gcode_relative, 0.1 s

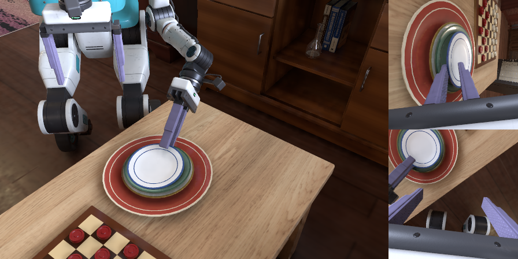R 435 71 678, 0 0 -100, 0 -100 0, 128. L 481 235 488, 71 -41 -58, 50 -29 82, 22. Camera 1153 229 1115, -75 9 -65, 11 99 1

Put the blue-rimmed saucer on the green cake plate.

T2 G91 G1 X0.1 Y-0.4 Z-0.8 A1.7 B3.0 C0.1 S22.0
